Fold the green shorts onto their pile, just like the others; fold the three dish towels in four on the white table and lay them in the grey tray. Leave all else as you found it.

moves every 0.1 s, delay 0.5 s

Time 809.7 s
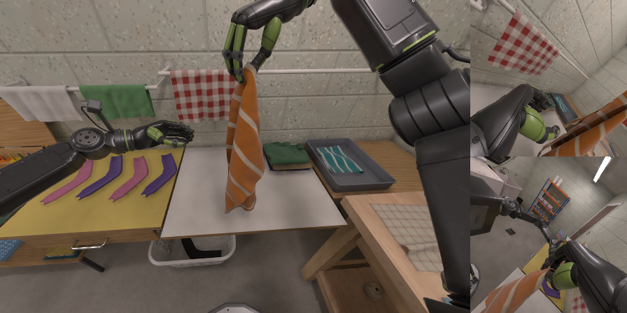C540 R506520335477597493408476469000t514545621i522555625m504556624r488552622l473554609e575525304 L465565348596521484484500401043t515482625i521425625m504425625r487424622l473422610e375566267 E500540

hold
hold
hold
hold
hold
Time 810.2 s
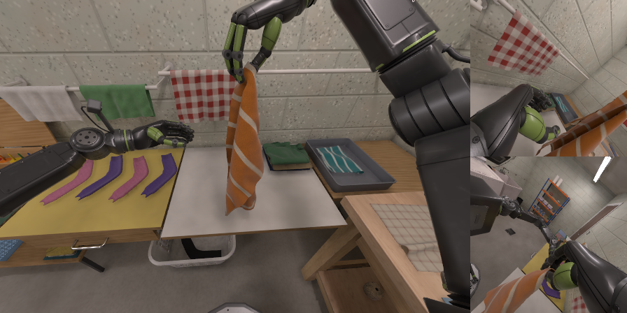C540 R506520335477597493408476469000t514545621i522555625m504556624r488552622l473554609e575525304 L465565348596521484484500401043t515482625i521425625m504425625r487424622l473422610e375566267 E500540

hold
hold
hold
L504500504500502500500
L506501508500505500500
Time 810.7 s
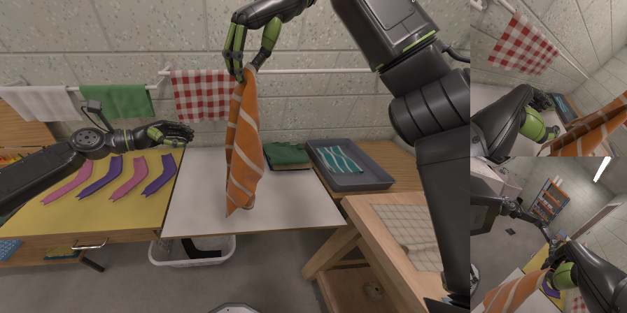C540 R506520335477597493408476469000t514545621i522555625m504556624r488552622l473554609e575525304 L465565348596521484484500401043t515482625i521425625m504425625r487424622l473422610e375566267 E500540

L508502511500506499500
L510501512500507499500t500499500i500501500r500501500l500501500
L511501512500508500500
L512501512500508500500t500498500m500501500
L514502511500508499500t500499500
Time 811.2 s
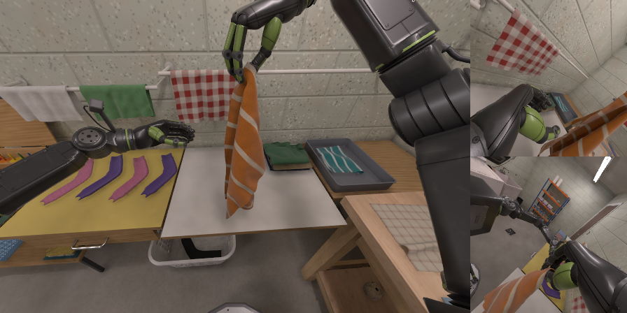C540 R506520335477597493408476469000t514545621i522555625m504556624r488552622l473554609e575525304 L466565350596521482481500402043t515482625i521425625m504425625r487424622l473422610e376567269 E500540

L515502510500509499500r500501500
L516502508500509500500
L517502506500509500500t500499500i500501500m500501500l500501500
L518502505500509500500e525508521
L519502505499509500500t500498499r500501500e528511520
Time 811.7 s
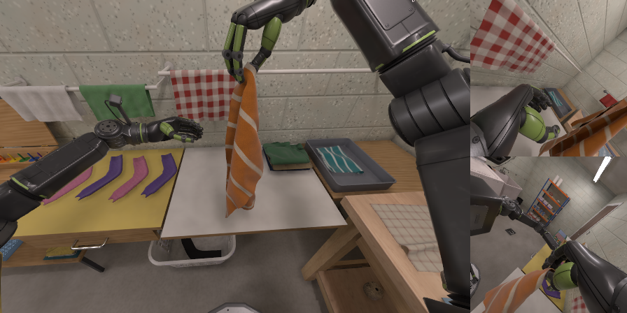C540 R506520335477597493408476469000t514545621i522555625m504556624r488552622l473554609e575525304 L470567356593519468468500405041t515481625i521425625m504425625r487425622l473423610e383571279 E500540

L520502504499508500500t500499500
L520501503500508499500t500498500i500501500l500501500
L519501502500508499500t499500500m500501500
L518501501500507500500t500498500r500501500l500501500
L517501500500506500500t499500500
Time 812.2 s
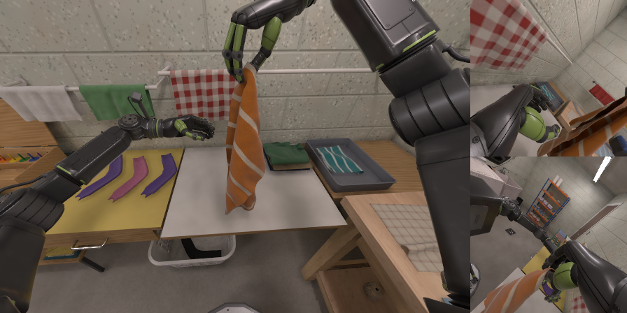C540 R506520335477597493408476469000t514545621i522555625m504556624r488552622l473554609e575525304 L479568360586519453452500412039t515480625i521426625m504426625r487426622l473423610e395574291 E500540

L515501500500505500500
L509500499500503500500t500501500
L504499499
hold
hold
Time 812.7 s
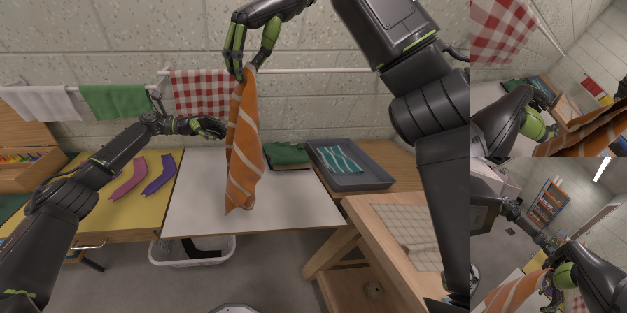C540 R506520335477597493408476469000t514545621i522555625m504556624r488552622l473554609e574525304 L488569361579517441440500420036t515478625i521427625m504427625r488427622l473424610e408576300 E500540

hold
hold
hold
hold
L500499498
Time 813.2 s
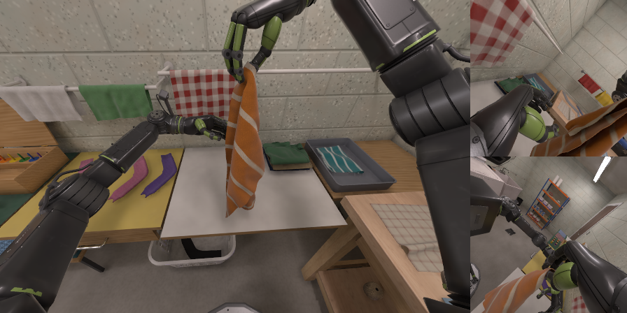C540 R506520335477597493408476469000t514545621i522555625m504556624r488552622l473554609e575525304 L491570361576517438437500423037t515479625i521427625m504427625r488427621l473425610e412575302 E500540

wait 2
L502498496
L503498493
L503497491500499500500
L503497491
L503497490500499500500
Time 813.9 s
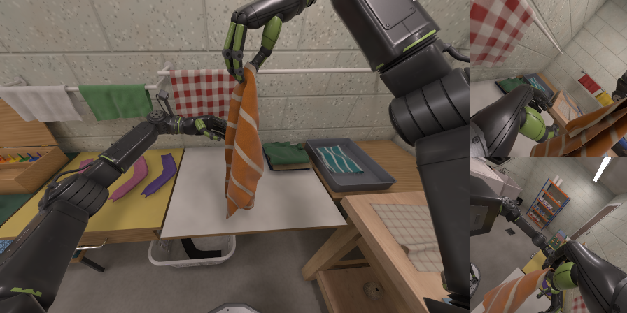C540 R506520335477597493408476469000t514545621i522555625m504556624r488552622l473554609e575525304 L491570361576517438437500422037t515479625i521427625m504427625r488427621l473425610e412575302 E500540

L504497490500499500500
L504497490500498500500
L504497489
L504496489500499500500
L504496489500499500500e493498496
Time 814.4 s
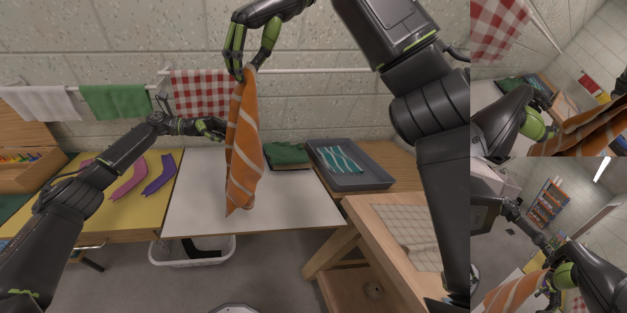C540 R506520335477597493408476469000t514545621i522555625m504556624r488552622l473554609e575525304 L492569358577517439438500422037t515479625i521427625m504427625r488427621l473425610e410576301 E500540

L504497490500498500500
L504497490
L504498491
L504497491500499500500
L503497492
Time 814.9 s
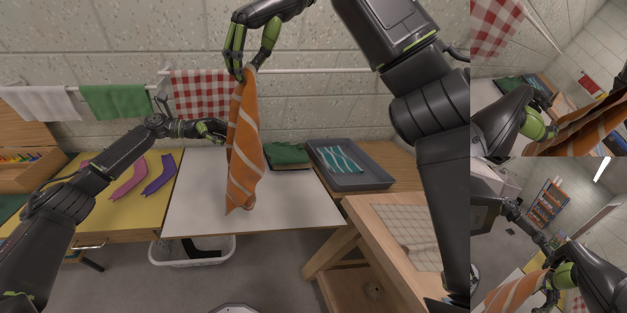C540 R506520335477597493408476469000t514545621i522555625m504556624r488552622l473554609e575525304 L494568353579517440440500420037t515479625i521427625m504427625r488427621l473425610e406578298 E500540

L502498493
hold
hold
hold
hold
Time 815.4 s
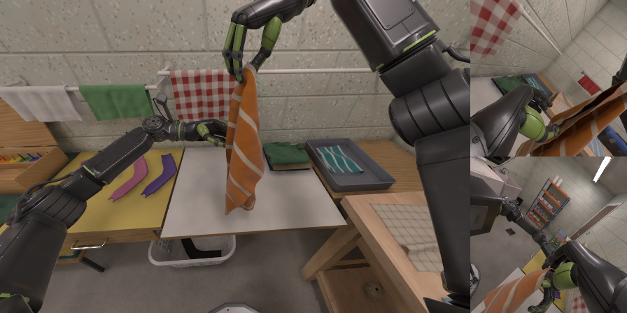C540 R506520335477597493408476469000t514545621i522555625m504556624r488552622l473554609e575525304 L496567349580517442441500419037t515479625i521427625m504427625r488427621l473425610e402577296 E500540

hold
hold
hold
hold
hold
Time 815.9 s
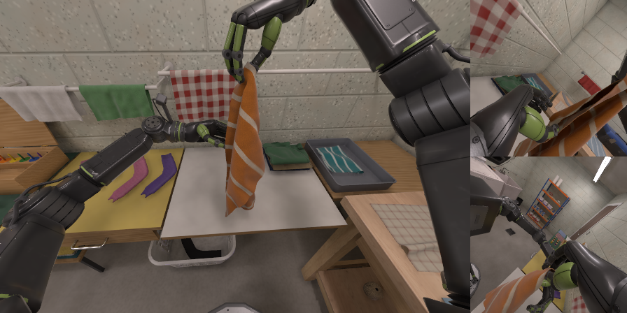C540 R506520335477597493408476469000t514545621i522555625m504556624r488552622l473554609e575525304 L496567348580517442442500419037t515479625i521427625m504427625r488427621l473425610e401578295 E500540

hold
hold
L501499498501499500500
L502498497
L502498496500499501500
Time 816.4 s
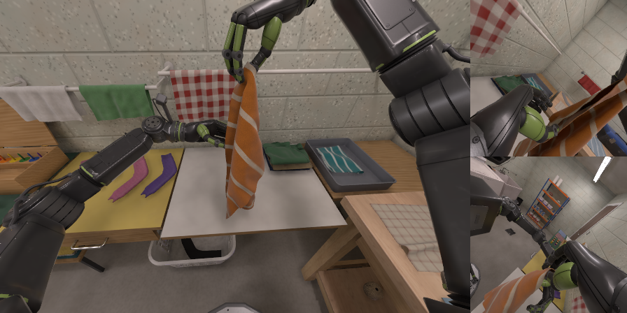C540 R506520335477597493408476469000t514545621i522555625m504556624r488552622l473554609e575525304 L496567348580517442442500419037t515479625i521427625m504427625r488427621l473425610e401578295 E500540

L502499495500498501500
L502499494501498500500
L503499494501498500500
L504499495500498500500
L505499495500498500500
L506499496500498500500
